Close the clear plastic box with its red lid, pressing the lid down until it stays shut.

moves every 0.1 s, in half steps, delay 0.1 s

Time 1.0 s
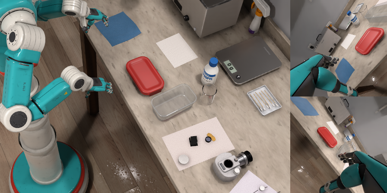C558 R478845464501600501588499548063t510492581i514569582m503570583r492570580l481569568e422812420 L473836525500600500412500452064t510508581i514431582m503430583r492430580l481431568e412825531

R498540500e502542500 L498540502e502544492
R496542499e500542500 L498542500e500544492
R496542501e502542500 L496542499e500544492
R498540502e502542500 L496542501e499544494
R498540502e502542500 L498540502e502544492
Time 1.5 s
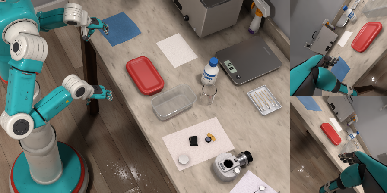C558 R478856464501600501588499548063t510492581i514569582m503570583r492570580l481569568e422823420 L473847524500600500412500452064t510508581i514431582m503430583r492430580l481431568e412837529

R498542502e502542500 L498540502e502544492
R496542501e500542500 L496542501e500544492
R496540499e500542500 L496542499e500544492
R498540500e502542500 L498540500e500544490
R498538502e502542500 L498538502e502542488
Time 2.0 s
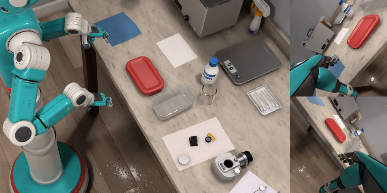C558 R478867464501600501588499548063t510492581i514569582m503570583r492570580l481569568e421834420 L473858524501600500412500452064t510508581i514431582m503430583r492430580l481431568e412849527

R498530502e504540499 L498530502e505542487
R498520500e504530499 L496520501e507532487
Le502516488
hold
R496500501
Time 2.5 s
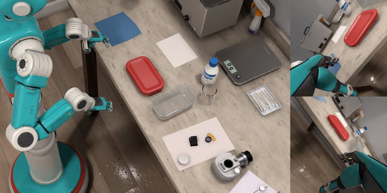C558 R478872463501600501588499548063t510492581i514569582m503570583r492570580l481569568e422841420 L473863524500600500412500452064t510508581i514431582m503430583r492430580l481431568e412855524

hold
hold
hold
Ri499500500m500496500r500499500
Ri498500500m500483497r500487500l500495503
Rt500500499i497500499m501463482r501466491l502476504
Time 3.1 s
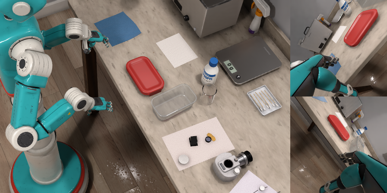C558 R478872464501600501588499548063t510492581i513569582m503563582r492566581l481568568e422841420 L473863524500600500412500452064t510508581i514431582m503430583r492430580l481431568e412855524

Rt500500498i497500498m501465470r502459472l505460491
Rm503480474r501473466l504465473
Rm501496485l504482470
Rm500499494r500499489l501497482
Rm500499496l500500493
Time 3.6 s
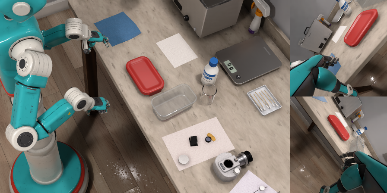C558 R478872464501600501588499548047t510493579i510569580m504530551r493527546l486525543e422841420 L473863525500600500412500452064t510508581i514431582m503430583r492430580l481431568e412855524

R499498504t500502499i500497498r500500498l500501497
R511498516500500498500t500509495i500488493
R524498533501500496500t500511493
R535494550501500494500t500510494i500490495
R543490561501500494500t500510496i500491498
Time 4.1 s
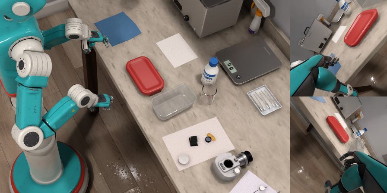C558 R483872470503600501588497548029t510504573i510557573m504529549r493527544l486526540e429846424 L473863524500600500412500452064t510508581i514431582m503430583r492430580l481431568e412855524

R550486567501500494500t500509499i500495500
R554484571502500492500t500505500i500495500
R551484573502500492500i500497500
R549482575502500490500
R549486575502500488500t500501500
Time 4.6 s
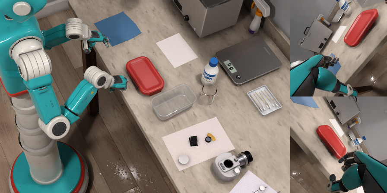C558 R498868489510600502587490548017t510511572i510549573m504529549r493527544l486526540e446853441 L473863525500600500412500452064t510508581i514431582m503430583r492430580l481431568e412855524

R547494574502498488500t500500499i500498500
R539508562502498488500t501506498i501492497m500500499r500500499l500500499
R531522549502500488500t501502500i500499500m500500501r501500500
R517532528502500492500i500502500
R504532511501500496500m500500501
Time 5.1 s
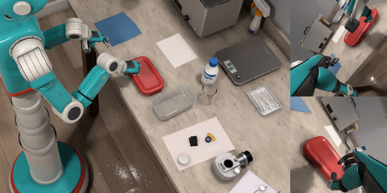C558 R508872504519598504586482548013t511515572i511546573m504528549r494527544l486526539e452854454 L473863525500600500412500452064t510508581i514431582m503430583r492430580l481431568e412855524

R498520502r499500500
Rr499500500
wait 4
R496498501
hold
hold
hold
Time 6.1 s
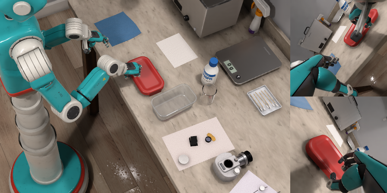C558 R508874504519598504586481548014t511514572i511548573m504529550r493526544l486526539e452854454 L473863525500600500412500452064t510508581i514431582m503430583r492430580l481431568e412855524

R498508500
R498518500
R496524499
R496524501500500498500
R498518502
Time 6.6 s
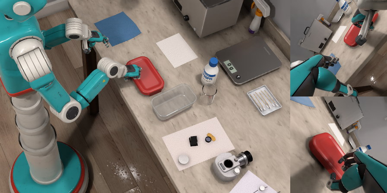C558 R508879504520598504585481548014t511514572i511548573m504529550r493526544l486526539e450854454 L473863525500600500412500452064t510508581i514431582m503430583r492430580l481431568e412855524

R498510502
R496504499
hold
hold
R498498502t500506500i500495501
hold
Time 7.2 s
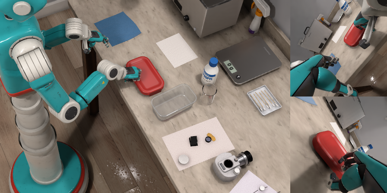C558 R508881504520598504585480548014t511514572i511548573m504529550r493526544l486526539e450855454 L473863525500600500412500452064t510508581i514431582m503430583r492430580l481431568e412855524

Ri500495500
Ri501494500
Ri501494500
Rt501501500i501495500
Rt500501500
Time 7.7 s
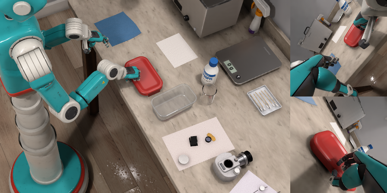C558 R508881504520598504585480548004t511520572i512539574m504528549r493526544l486526539e450855454 L473863525500600500412500452064t510508581i514431582m503430583r492430580l481431568e412855524

Rt500502498i500496497m500500499
Rt500507496i501493495m500500498r500500498l500500499
Rt501510495i502490494l501500498
Ri502491495m500500498
R498496502t501511495i502490495m500500498r500500498l501500498
Rm500500498
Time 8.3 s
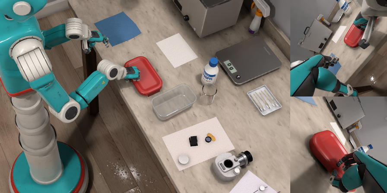C558 R508881504520598504585481548004t511520572i512538573m504529547r493526542l486526537e450855454 L473863525500600500412500452064t510508581i514431582m503430583r492430580l481431568e412855524

R498496502m500500498r500500498l500500498
hold
R496496499
R496494499t502511495m500500498r500500498l500500499
R498492502
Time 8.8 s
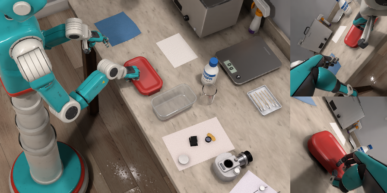C558 R508880504520598504585480548003t511520572i512538573m504529545r493526539l486526535e450855454 L473863525500600500412500452064t510508581i514431582m503430583r492430580l481431568e412855524

R498488502
R498478500
R498466500i502489493m500501499r500501499l500501499
R498452500
R498442500
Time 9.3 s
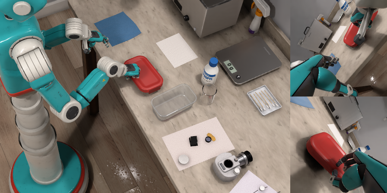C558 R508874504520598504585481548003t511520572i513538574m504529543r493527537l486527534e452854454 L473863525500600500412500452064t510508581i514431582m503430583r492430580l481431568e412855524

R498438500
R498438500
R498448502
R496462501
R496480501
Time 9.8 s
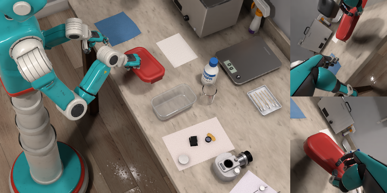C558 R508860504520598504585480548004t511520572i513538574m504530542r494527537l486527533e457852456 L473863525500600500412500452064t510508581i514431582m503430583r492430580l481431568e412855524

R496492501
hold
hold
R500498498500508498500
R503496494502516498500
